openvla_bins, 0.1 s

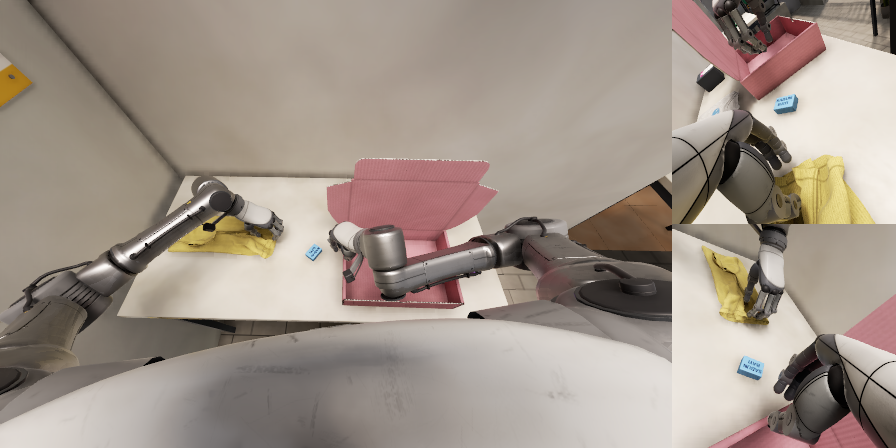R 18 81 657, 0 51 86, -61 -68 40, 22, tips 15 31 134, 25 69 135, 7 70 135, -11 70 131. L -240 38 765, -7 51 85, -100 -5 -5, 39, tips 14 -25 134, 24 -80 135, 6 -80 135, -12 -81 131. Base. Camera 724, 0 -51 -86

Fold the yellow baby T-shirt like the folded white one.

128 128 128 128 128 128 53 128 128 128 128 128 128 128 128 128 128 128 128 128 129 131 128 128 128 93 128 128 128 128 128 128 128 128 128 128 128 128 128 128 128
